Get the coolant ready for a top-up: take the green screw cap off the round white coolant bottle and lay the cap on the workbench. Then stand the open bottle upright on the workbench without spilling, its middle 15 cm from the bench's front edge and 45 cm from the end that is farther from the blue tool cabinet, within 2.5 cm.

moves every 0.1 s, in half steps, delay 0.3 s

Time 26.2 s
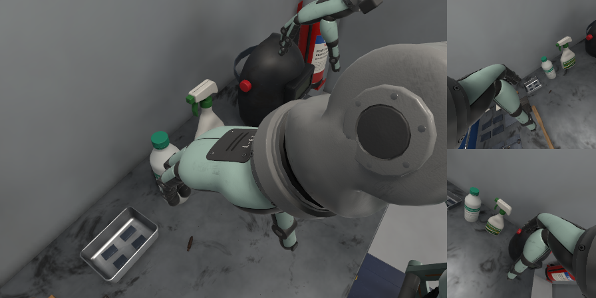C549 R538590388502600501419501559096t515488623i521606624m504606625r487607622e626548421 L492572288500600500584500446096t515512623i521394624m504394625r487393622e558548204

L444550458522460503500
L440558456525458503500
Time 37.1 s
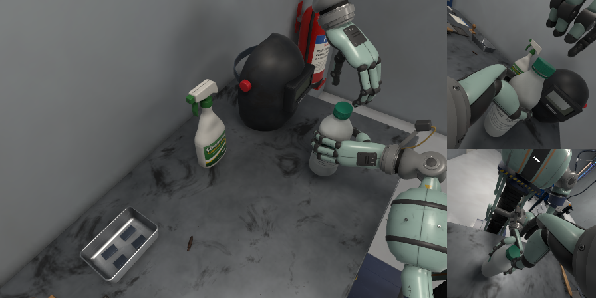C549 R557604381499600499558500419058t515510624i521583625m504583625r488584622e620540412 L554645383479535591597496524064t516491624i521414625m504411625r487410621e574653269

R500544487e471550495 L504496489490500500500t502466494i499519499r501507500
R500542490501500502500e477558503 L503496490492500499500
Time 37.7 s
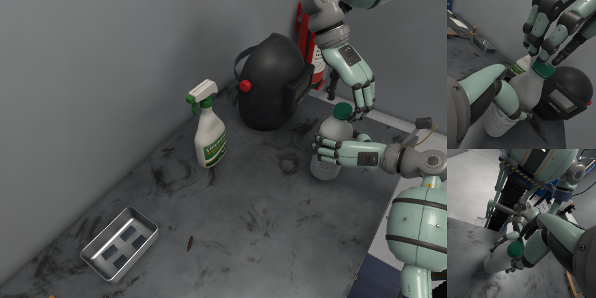C549 R556614379498600499559501419058t515510624i521583625m504583625r488584622e618546412 L554645381480541589597496523064t515491624i520414625m503411625r487410621e573652269

hold
hold
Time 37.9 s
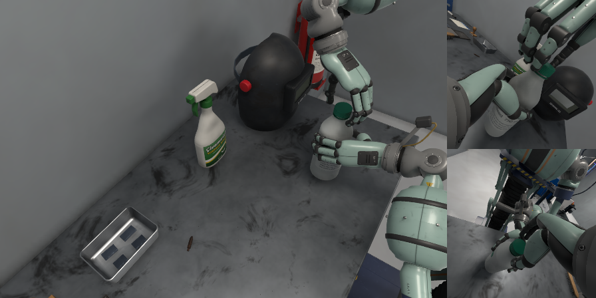C549 R556616380498600499559501419058t515510624i521583625m504583625r488584622e617548413 L554645382480542589597497523064t515491624i520414625m503411625r487410621e573653270

hold
L503496498
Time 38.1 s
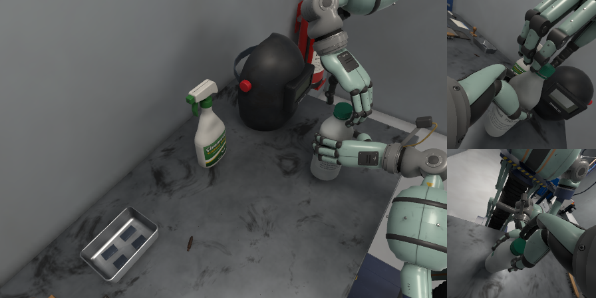C549 R556616380498600499559501419058t515510624i521583625m504583625r488584622e617548413 L554645382480541589597497523064t515491624i520414625m503411625r487410621e573653270

hold
R506498498
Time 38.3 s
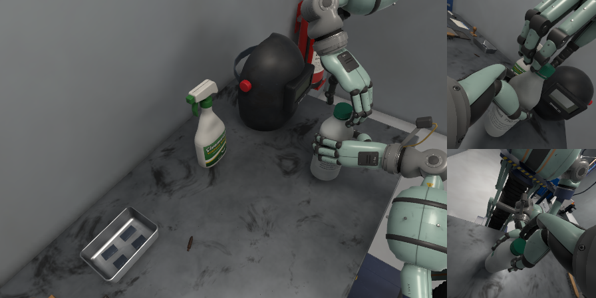C549 R556616379498600499559501419058t515510624i521583625m504583625r488584622e617548413 L554645381480541589597497523064t515491624i520414625m503411625r487410621e573653270

hold
hold
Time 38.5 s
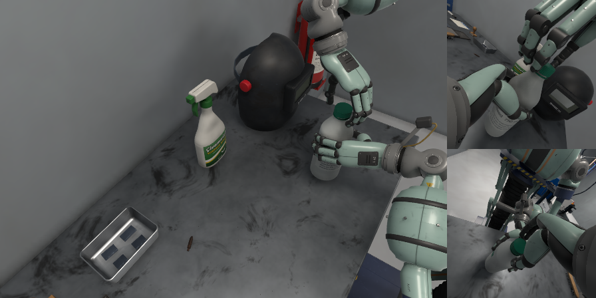C549 R556616380498600499559501419058t515510624i521583625m504583625r488584622e617548413 L554645382480542589597497523064t515491624i520414625m503411625r487410621e573653270

hold
Rt500504500i500497500m500496500r500497500
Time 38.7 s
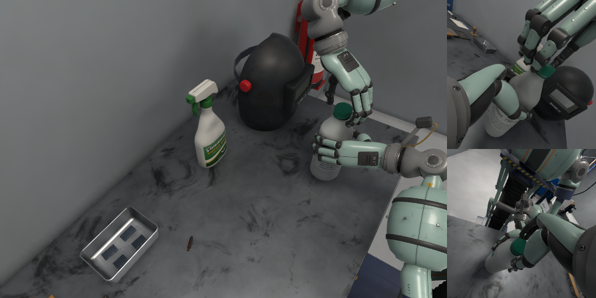C549 R556616380498600499559501419058t515510624i521583625m504583625r488584622e618548413 L554645381480541589597497523064t515491624i520414625m503411625r487410621e573653270

Rt500508500i500493500m500493500r500493500
Rt500510500i500490500m500490500r500490500
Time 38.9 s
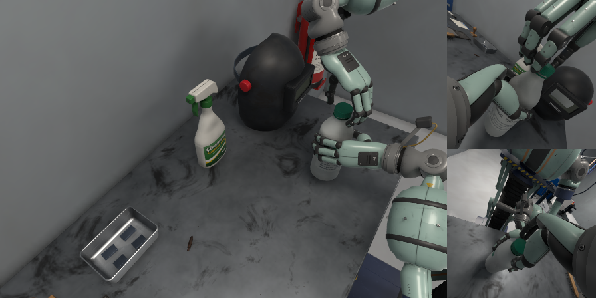C549 R556616380498600499559501419058t515510624i521583625m504583625r488584622e618548413 L554645381480541589597497523064t515491624i520414625m503411625r487410621e573653270

Rt500511500i500489500m500490500r500489500
Rt500510500i500489500m500490500r500489500
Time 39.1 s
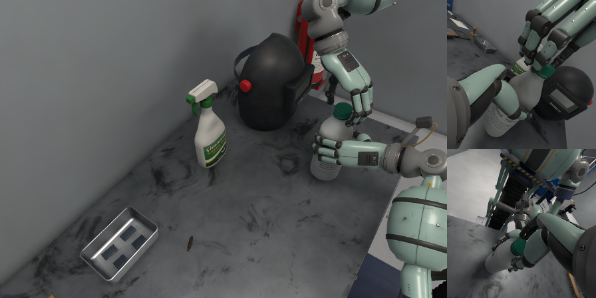C549 R556616380498600499559501419054t515512624i521581625m504581625r488582622e618548413 L554645381480541589597497523064t515491624i520414625m503411625r487410621e573653270

Rt500510500i500490500m500490500r500490500
Rt500497500i500500499m500492500r500495500
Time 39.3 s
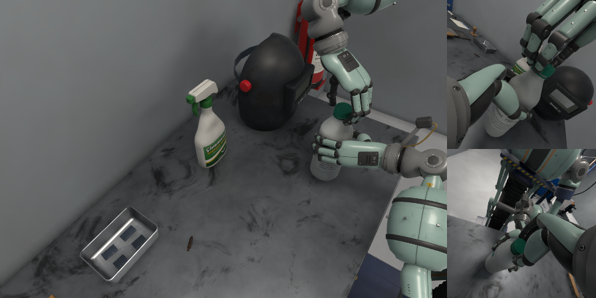C549 R556616380498600499559501419041t515519624i521574626m504575625r488575622e618548413 L554645381480541589597497523064t515491624i520414625m503411625r487410621e573653270

Rt501512497i500492498m500498499r500497500
Rt502527492i499486496m500496497
